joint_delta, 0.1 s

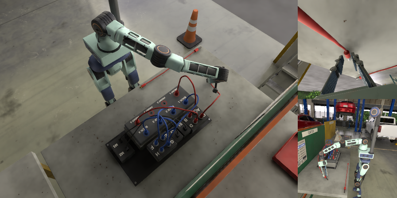R joints -13 96 70 35 135 -72 -109, 537 448 46, -31 39 -87, -58 -80 -15, 31. Torso joints 453. Base. Camera 881 -370 1161, -39 31 -87, 63 78 -1

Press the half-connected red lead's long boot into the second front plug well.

R499510502494499509496500 B500500500
